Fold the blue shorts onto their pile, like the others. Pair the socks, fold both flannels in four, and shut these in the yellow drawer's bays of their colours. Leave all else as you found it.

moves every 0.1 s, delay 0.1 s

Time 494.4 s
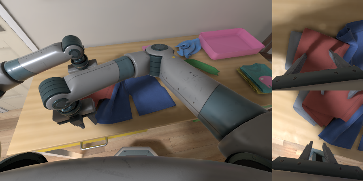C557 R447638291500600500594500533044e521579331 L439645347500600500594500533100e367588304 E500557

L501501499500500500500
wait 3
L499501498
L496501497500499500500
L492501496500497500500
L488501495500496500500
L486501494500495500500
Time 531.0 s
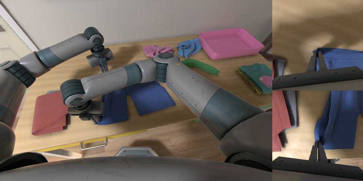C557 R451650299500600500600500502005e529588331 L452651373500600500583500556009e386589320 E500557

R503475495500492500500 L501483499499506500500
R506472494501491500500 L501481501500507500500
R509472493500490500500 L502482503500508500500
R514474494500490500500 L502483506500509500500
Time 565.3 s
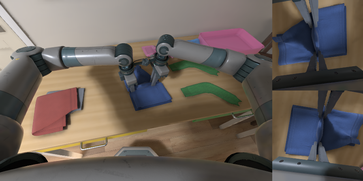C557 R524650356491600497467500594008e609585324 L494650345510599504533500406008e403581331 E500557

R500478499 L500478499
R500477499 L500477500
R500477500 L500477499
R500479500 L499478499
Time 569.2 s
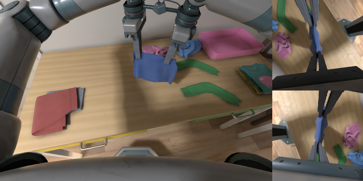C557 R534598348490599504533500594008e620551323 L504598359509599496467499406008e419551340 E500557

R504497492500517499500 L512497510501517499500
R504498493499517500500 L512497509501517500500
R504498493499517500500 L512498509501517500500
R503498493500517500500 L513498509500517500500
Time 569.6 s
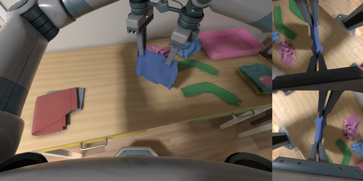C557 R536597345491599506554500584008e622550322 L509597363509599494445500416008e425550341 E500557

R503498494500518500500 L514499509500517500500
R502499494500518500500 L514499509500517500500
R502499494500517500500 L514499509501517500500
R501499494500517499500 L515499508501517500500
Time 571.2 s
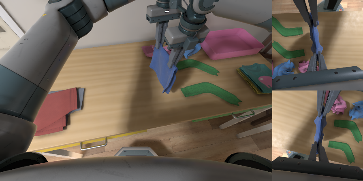C557 R538597342497599510596500530008e622547322 L528597373503599490405500470008e451547341 E500557

L499499499
hold
hold
B500501500
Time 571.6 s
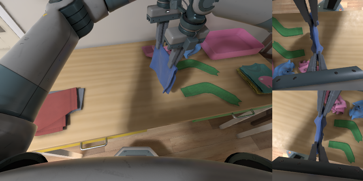C557 R538597342497599510596500530008e622547322 L528597373503599490405500470008e451547341 E500557

B498506500
B496514500
B493523500
B490532500
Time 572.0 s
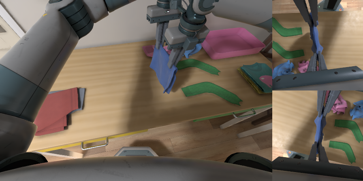C557 R537598342496599510596500530008e618547321 L527598372502599490405499470008e448547341 E500557

L497498498500500499500 B488540500
L498498498 B486546500
B484552500
B483557500
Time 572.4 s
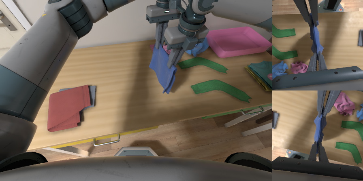C557 R537597342497599510595500530008e621547322 L527597372503599490405500470008e450547341 E500557

R499498498 B482562500
B481565501
B480566501
B480566500
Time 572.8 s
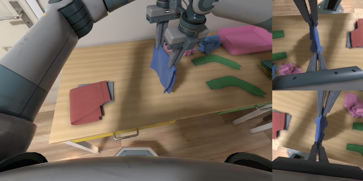C557 R538597342497599510595500530008e622547322 L528597372503599490405500470008e451547341 E500557

B480566500
B481564500
B482560500
B483556500
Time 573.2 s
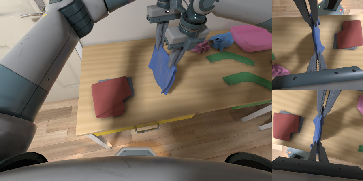C557 R538597342497599510595500530008e619547321 L528597373503599490405500470008e449547341 E500557

B485551500
B487544500
B489537501
B491529501
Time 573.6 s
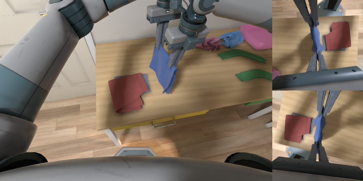C557 R538597342497599510596500530008e621547322 L528597373504599490405500470008e450547341 E500557

B494521500
B496512500
hold
hold
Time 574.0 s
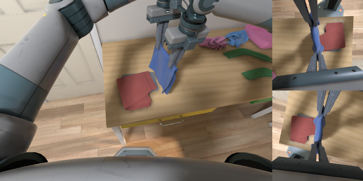C557 R538597342497599510596500530008e623547322 L528597373504599490405500470008e452547342 E500557

hold
hold
hold
hold
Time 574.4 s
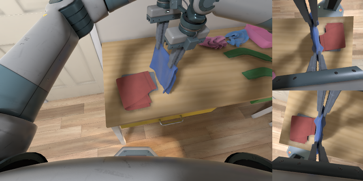C557 R538597342497599510596500530008e621547322 L528597372503599490405500470008e451547341 E500557

hold
hold
hold
hold
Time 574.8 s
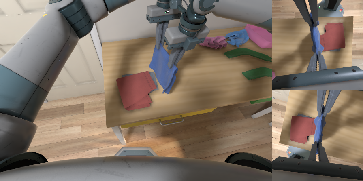C557 R538597342497599510595500530008e622547322 L528597372503599490405500470008e451547341 E500557

hold
hold
R499499499
hold
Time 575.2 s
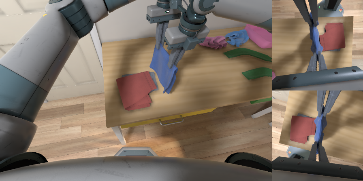C557 R538597342497599510595500530008e622547322 L528597372503599490405500470008e451547341 E500557

hold
hold
hold
hold
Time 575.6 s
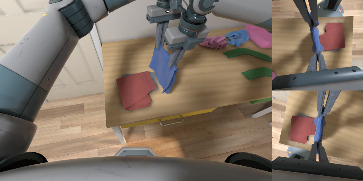C557 R538597342497599510596500530008e622547322 L528597372503599490405500470008e451547341 E500557

hold
hold
hold
hold
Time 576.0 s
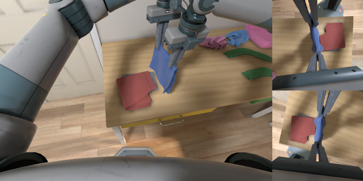C557 R538597342497599510596500530008e622547322 L528597372503599490405500470008e451547341 E500557

hold
hold
hold
hold
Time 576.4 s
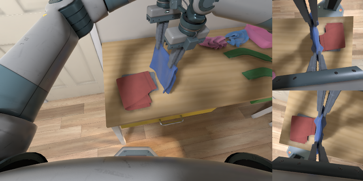C557 R538597342497599510596500530008e622547322 L528597372503599490405500470008e451547341 E500557

hold
hold
hold
hold
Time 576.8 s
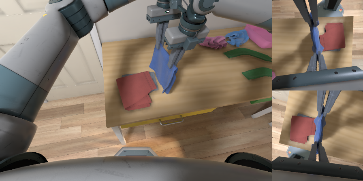C557 R538597342497599510596500530008e622547322 L528597372503599490405500470008e451547341 E500557

hold
hold
R500504500 L500503500
R501510502 L501508501
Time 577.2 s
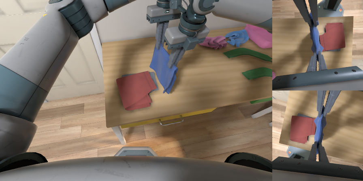C557 R538597342497599510595500530008e622547322 L528597372503599490405500470008e451547341 E500557

R501516504 L502515501
R501519505 L501518501
R499519503500499499500 L499519500501500499500
R497518501500499498500 L497517499501500498500
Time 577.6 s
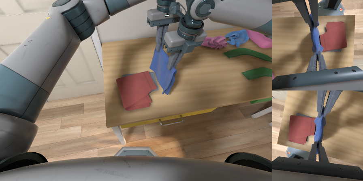C557 R538603343497599510595500530008e622551322 L529603373503599490405500470008e452551341 E500557

R491515498501500497500 L492514497501500497500
R486513496502500496500 L486512495501500496500
R481511494502500496500 L481511493501500495500
R478510492502500495500 L478510493501500495500
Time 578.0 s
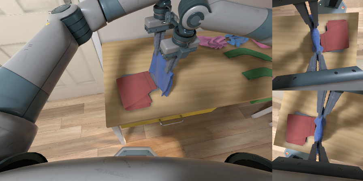C557 R535609343501599511595496530008e617554325 L526609373507599492405504470008e444556342 E500557

R478510492502500495500 L479511493501500495500
R479510492502500494500e469493517 L480511493501501494500
R481510493502500493500e468485517 L481510493502501493500
R481509494502501493500e466486516 L480509492502500492500
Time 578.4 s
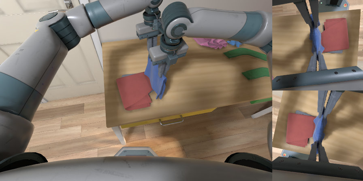C557 R528614340508599514595488530008e606552331 L518613370514599494405512470008e431561341 E500557

R481509494502501493500e465493515 L480508493502500493500
R481510493502500493500e463492514 L480510493502500493500
R482511494503500493500e463487512 L482510493502500493500
R483510494503500493500e463487511 L482511493502500493500e467516491
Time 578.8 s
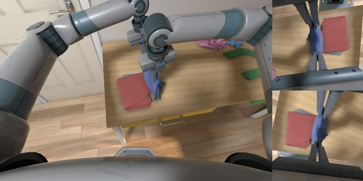C557 R522618339516597515593480530008e594548336 L512617368522597496407520471008e419568339 E500557

R483510494502500493500e462487510 L483511493502500492500
R483509494502500493500e461484509 L483510494502500492500
R483511493502500493500e460489508 L483512493502500492500
R484510493503500493500e460495506 L482512494502500493500
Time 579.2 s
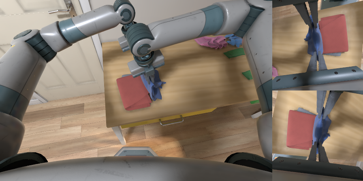C557 R516621337525595518591471529008e580543340 L506621366531595499409529471008e407573335 E500557

R483510492503500493500e458494505 L483511494502500493500
R484511492503500493500e458491504 L484512494502501493500
R484510493502500493500e457492502 L485510494502501492500
R484511493502500493500 L484511494502500492500
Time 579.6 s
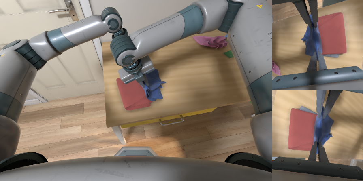C557 R510625335533592521588462528008e565540341 L500625365539592501412538472008e397578329 E500557

R484512493502500493500 L484511493502500492500
R484511494502500493500e460501499 L484510494502500493500
R485512494503500492500e454494496 L484511493503500493500
R484511494503499492500e455496495 L484511493503500492500
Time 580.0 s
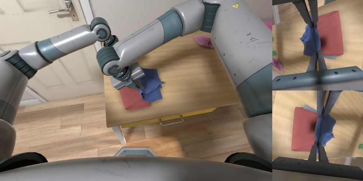C557 R504630333541588523584453527008e550540341 L495629363548588503416547473008e387584322 E500557

R484512493503499493500e460504495 L484512493503500492500
R484511493503500493500 L484511494502500492500
R485511494503500493500 L485511494502500492500
R485511494503500492500 L485511494503500492500
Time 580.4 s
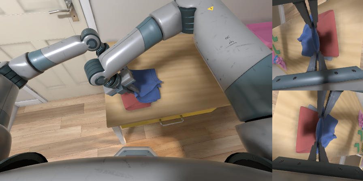C557 R499635331549583526579445525008e536543339 L489634361556583506421556475007e378589313 E500557

R485511495503500492500 L484511494503500492500
R485511494503500492500 L484512494503500492500
R485510494502500493500 L486511494502500493500
R487509495502500494500 L488509495502500494500
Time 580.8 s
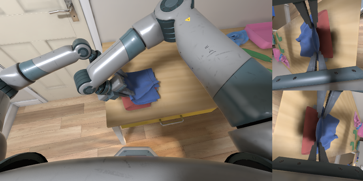C557 R493639329558577529573436523008e523548336 L483639359564577509427564477007e370593304 E500557

R490507496502500496500 L491507496502500495500
R493505497501499497500 L494505497501500496500
L497502497
L499500498
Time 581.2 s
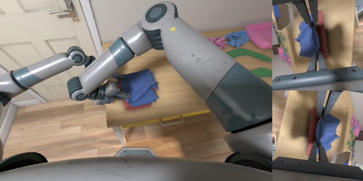C557 R490642328562573530570432522008e518551333 L480641358568572510431569478007e367595300 E500557

hold
hold
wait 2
L502499499
hold
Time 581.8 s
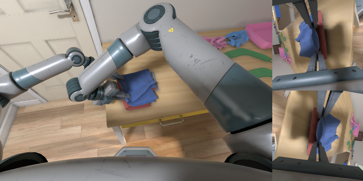C557 R489642328562573530569432523008e517551333 L480642358568572510431569478007e367595299 E500557

hold
hold
R500497498501501500515 L500498498501500500511
R498495497501501500521 L498496498501500501522
R495493496 L495494497
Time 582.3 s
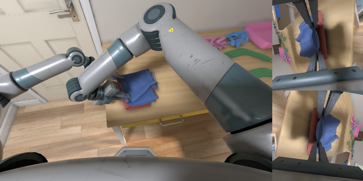C557 R489641328562572531569431522028e517550333 L480641358568572511431569478024e366595299 E500557

R492493495 L491494496
R490493495 L489494495
R488494495500500500503 L487495495
R487495495 L488495495
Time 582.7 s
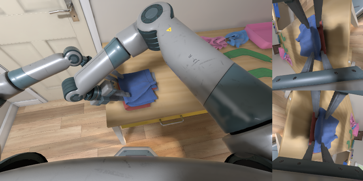C557 R486639327562572530570432521032e514550332 L476640357568573511430568478029e364593297 E500557

R488495496 L489494495500500500504
R492494497500500502500 L493493496499500502500
R495493498499500504500 L495492497499500504504
R498491499499500505500 L497491498498500505500
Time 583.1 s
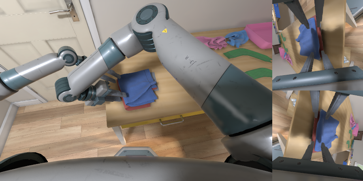C557 R482637326561573530570432522032e513549331 L473638355567573511430567478035e362591296 E500557

R498491499498500506504 L498491498498500506500
R498490498498500506500 L498489498498500506500
R497489498498500506500 L498488498498500506500
R498487498498500506500 L498486498498500506500
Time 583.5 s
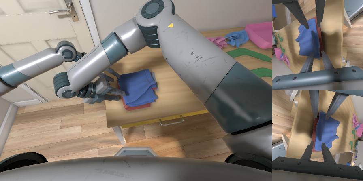C557 R481634326556578529575438523036e517546333 L471635355562578509425562476035e362588299 E500557

R498486498498500506500 L498485498498500506504
R498486498498500506500 L498484498498500506500
R499485498498500505503e511488503 L499484498498500506500
R499485498499500505500 L499484499499500506500
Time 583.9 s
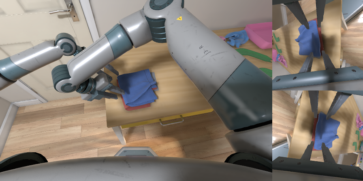C557 R480630325550582527579444525038e521543334 L470630355556583507421556475039e364584303 E500557

R500485498499500505500 L499486498499500505500e505488511
R500487499499501504500 L500488499499500504500
R500490499 L501491499
R500495499499500501500 L501495499
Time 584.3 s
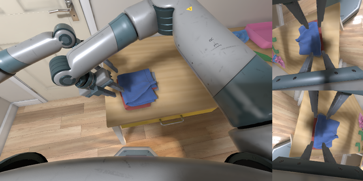C557 R479624325545586525582449525039e524538335 L470624355551586506418551474039e365580306 E500557

R500497499
hold
hold
hold
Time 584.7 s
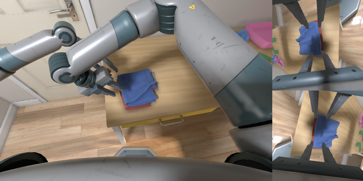C557 R479624325545586525582450526039e524538335 L470624355551586506418551474039e365579306 E500557

hold
hold
R502500499
L502499499
L502499499500500501500
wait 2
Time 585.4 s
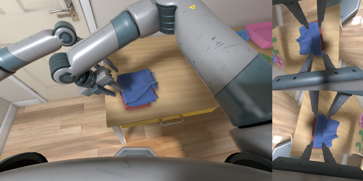C557 R479624325545586525582449526039e525538335 L470624355550586506417550474039e365579307 E500557

hold
R509500505499501502503 L497498501500496501500
R517501512498501504494 L493497503500491503500
R527501521496501507500 L488496505499485505500
R532501525494501509488 L486495505499482506500
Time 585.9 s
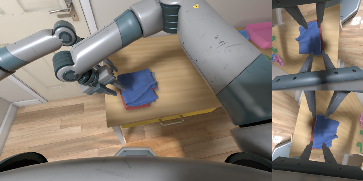C557 R483624328543587523584452526033e533538338 L469623356548587509418548468039e365578306 E500557

R535501527493501510500 L483494506499479507500
R535502527493501510496 L482494506500478507500
R532503526494501510500 L480494506500478508500
R530504524494501510495 L480495506499478508500
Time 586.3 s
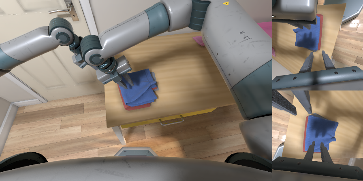C557 R495625339530594514590467529024e556540341 L461622358536591520427541445039e363575306 E500557

R527504522494501510500 L481496506499478507500
R526505520494501509500 L482496506500478506500
R524505519495501508500 L484496506503478503500
R523506518497501507495 L484496507505478500500
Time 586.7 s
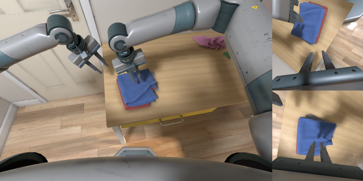C557 R504627345521598507593478530019e574543341 L455620360524593526439536429039e363573307 E500557

R522506517498500507500e536507494 L484496508507479499500
R522506516498500507497 L483495508508479498500
R522506516498500506500 L484495509508479498500
R521506515498500506500 L484495508508478497500
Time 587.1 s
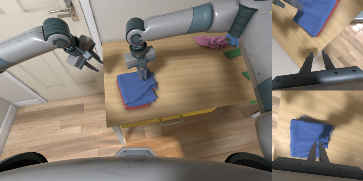C557 R511629352512599504595487530011e587546339 L449619363517590540460543419039e361574304 E500557

R518507514499500506500 L484495508508478497500
R516508512499500506497 L483495507508479497500
R514508509499500506500 L484495507507481498500
R512507507499500505500 L486496506506483498500
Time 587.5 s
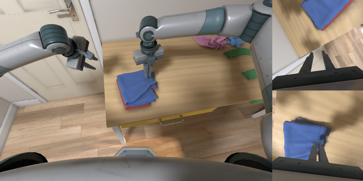C557 R517632357505600502595495530007e596549336 L443618366508585551484552416039e360576302 E500557

R509505504499500504500 L490497505505486499500
R506504503499500503500 L493497503504490499500
L496498501502494500500
hold
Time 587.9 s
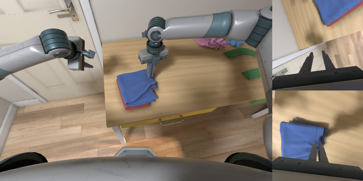C557 R520634359500600500595500530007e600551334 L439617368501582557499557418039e360578302 E500557

R501499499
hold
hold
R501503499 L501498499
R502506499
